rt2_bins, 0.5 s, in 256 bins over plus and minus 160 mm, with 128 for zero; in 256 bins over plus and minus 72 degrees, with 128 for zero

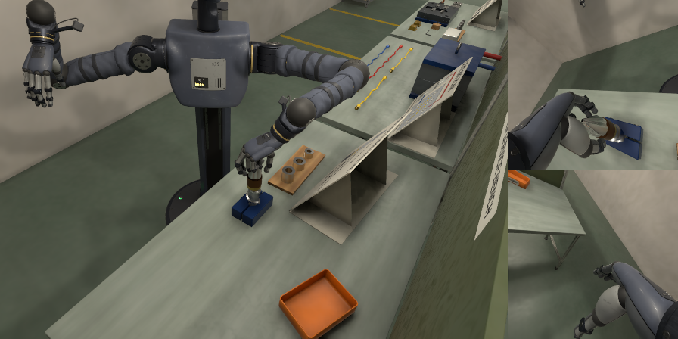R 319 -446 287, 0 0 -100, 100 0 0, 96, tips 15 -12 123, 21 106 124, 4 106 125, -13 107 122, -28 104 102. L 532 152 176, 0 0 -100, -12 99 0, 49, tips 15 -15 124, 24 -79 126, 6 -79 125, -10 -41 65, -21 -39 59. Base. Camera 1279 80 838, -75 7 -66, 5 100 5

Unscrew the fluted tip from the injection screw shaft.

0 128 128 128 128 128 128 0 128 128 128 128 128 128 128 128 128 128 128 128 128 128 128 128 128 128 128 128 23 140 128 125 128 128 131 128 128 131 128 128 128 128 128 128 128 128 128 128
